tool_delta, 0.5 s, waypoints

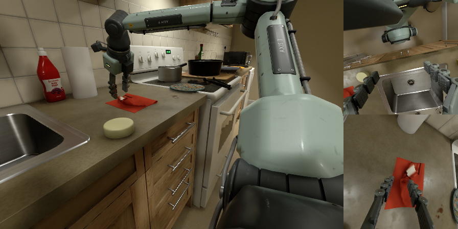R -201 136 563, -26 83 50, 56 -29 78, 41. L -218 -28 58, 0 100 0, -54 0 -84, 116. Camera 1119, 0 39 92, 100 0 0

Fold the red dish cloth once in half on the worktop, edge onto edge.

R501502494508500506499 L500500500
